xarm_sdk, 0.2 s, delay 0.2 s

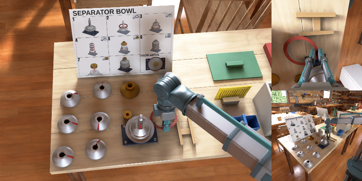R 455 -484 848, -5 20 -98, 0 98 20, 9. Camera 652 -24 1942, -8 -50 -86, -99 11 2
arm.set_servo_cartesian([454.9, -484.2, 847.9, 168.5, -3.1, -179.6])
arm.set_gripper_position(80)

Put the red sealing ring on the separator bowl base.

arm.set_servo_cartesian([473.8, -474.8, 957.1, 172.8, -2.1, -179.8])
arm.set_gripper_position(0)
